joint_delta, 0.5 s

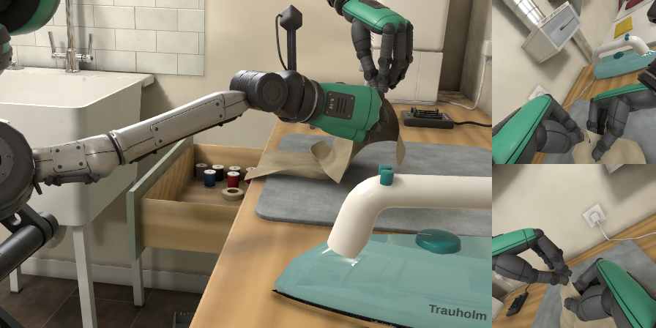R joints 52 5 -42 75 -152 30 -95, 672 124 303, 23 93 -29, 97 -25 -2, 0, tips 16 38 125, 18 54 126, 4 50 125, -12 47 121, -27 49 109. L joints 117 32 -119 66 -47 36 153, 691 119 342, 15 -13 -98, -71 67 -19, 0, tips 18 -40 125, 16 -53 126, 5 -42 123, -13 -47 122, -28 -49 109. Torso joints 244. Camera 607 -720 471, -13 94 -31, 99 15 3

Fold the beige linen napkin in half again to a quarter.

R503498499498499500500500t501522492i502483494m501496498r500500500l500500500 L500499500499500499500501t500475489i503517494m500501499r500499500
